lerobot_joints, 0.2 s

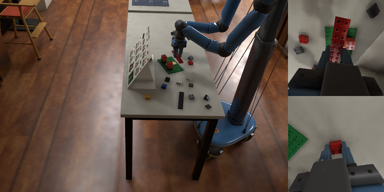R joints 1 2 94 0 -96 8, 446 -220 21, 0 0 -100, -16 -99 0, 30. L joints -29 16 93 0 -110 134, 473 -1 121, 0 0 -100, 97 26 0, 31. Torso joints 746. Base. Camera 777 1619 1203, -4 -74 -67, -100 2 4
{"right_j1.pos": 0.8, "right_j2.pos": 1.5, "right_j3.pos": 94.4, "right_j4.pos": 0.2, "right_j5.pos": -96.2, "right_j6.pos": 8.4, "right_grip.pos": 32, "left_j1.pos": -28.9, "left_j2.pos": 16.4, "left_j3.pos": 93.4, "left_j4.pos": -0.1, "left_j5.pos": -110.0, "left_j6.pos": 134.0, "left_grip.pos": 33, "t1.pos": 746.0, "forward.pos": 0.0, "left.pos": 0.0, "turn_left.pos": 0.0}

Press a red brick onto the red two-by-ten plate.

{"right_j1.pos": 0.8, "right_j2.pos": 1.5, "right_j3.pos": 94.4, "right_j4.pos": 0.2, "right_j5.pos": -96.1, "right_j6.pos": 8.4, "right_grip.pos": 0, "left_j1.pos": -28.6, "left_j2.pos": 21.6, "left_j3.pos": 85.7, "left_j4.pos": 0.1, "left_j5.pos": -107.1, "left_j6.pos": 138.3, "left_grip.pos": 0, "t1.pos": 745.9, "forward.pos": 0.0, "left.pos": 0.0, "turn_left.pos": 0.0}
